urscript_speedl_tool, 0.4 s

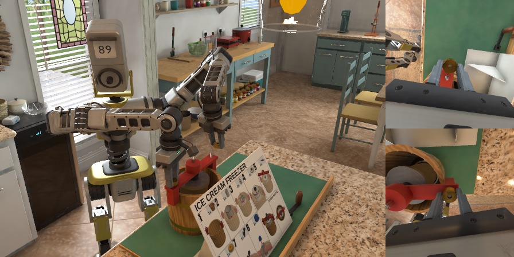R -66 585 898, 0 100 1, -42 1 -91, 30. L 91 561 1110, 16 97 18, 75 0 -66, 31. Base. Camera 824, 0 41 91, 100 0 0

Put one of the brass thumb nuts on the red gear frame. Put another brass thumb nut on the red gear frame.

speedl(in_tool([-0.001, 0.001, 0.001, 0.00, 0.01, 1.75]), a=5) # right
rq_move(199) # right
speedl(in_tool([0.000, 0.000, 0.000, 0.00, 0.00, 0.00]), a=5) # left
rq_move(255) # left
set_base([0.000, 0.000, 0.000])
